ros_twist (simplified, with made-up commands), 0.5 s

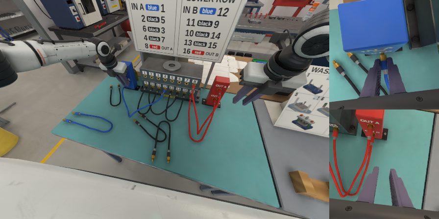R 482 -228 1048, 29 -3 -96, -11 -99 0, 25. L 646 350 922, 30 -4 -95, -11 -99 0, 15. Base. Head 10 52. Camera 143 13 1364, 61 11 -79, 17 -98 0

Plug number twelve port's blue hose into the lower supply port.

right_twist: {linear: {x: 0.000, y: 0.000, z: 0.000}, angular: {x: 0.00, y: 0.00, z: 0.00}}
right_gripper: {position: 0.025}
left_twist: {linear: {x: 0.009, y: -0.001, z: 0.000}, angular: {x: 0.00, y: 0.00, z: 0.00}}
left_gripper: {position: 0.000}
cmd_vel: {linear: {x: 0.000, y: 0.000}, angular: {z: 0.000}}
head: {pan: 0.00, tilt: 0.00}
